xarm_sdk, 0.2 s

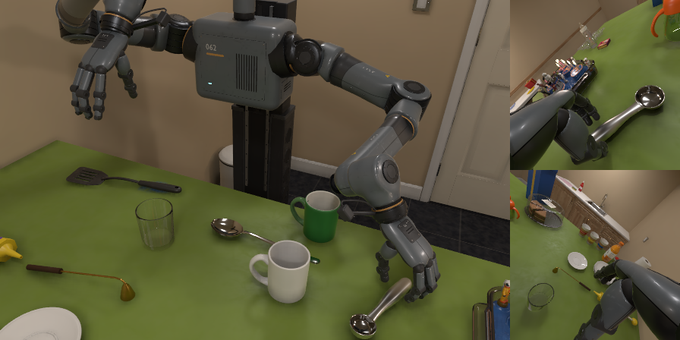R 576 -39 309, 0 0 -100, 100 0 0, 96, tips 17 -13 122, 29 106 124, 6 107 125, -18 107 121. L 547 576 36, 0 -1 -100, -38 -92 1, 40, tips 17 -18 123, 26 -74 124, 6 -75 124, -15 -75 121. Camera 1158 544 628, -78 -35 -53, -42 91 2
right.set_servo_cartesian([575.9, -39.5, 308.6, -180.0, 0.0, 90.0])
right.set_gripper_position(850)
right.move_thumb(16.8, -12.7, 121.9)
right.move_index(29.1, 105.9, 123.5)
right.move_middle(5.6, 107.0, 124.6)
right.move_ring(-18.0, 106.8, 121.1)
left.set_servo_cartesian([546.6, 575.8, 36.2, 179.3, -0.1, -22.4])
left.set_gripper_position(353)
left.move_thumb(17.0, -18.4, 123.1)
left.move_index(26.0, -74.5, 124.5)
left.move_middle(5.6, -75.1, 124.1)
left.move_ring(-15.1, -75.2, 121.1)

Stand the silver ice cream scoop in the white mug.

right.set_servo_cartesian([575.8, -39.4, 308.7, -180.0, 0.0, 90.0])
left.set_servo_cartesian([546.0, 575.3, 13.0, 179.4, -0.2, -22.5])
left.set_gripper_position(356)
left.move_thumb(17.1, -18.0, 123.1)
left.move_index(25.8, -74.7, 124.5)
left.move_middle(5.6, -75.2, 124.2)
left.move_ring(-15.6, -75.6, 121.1)
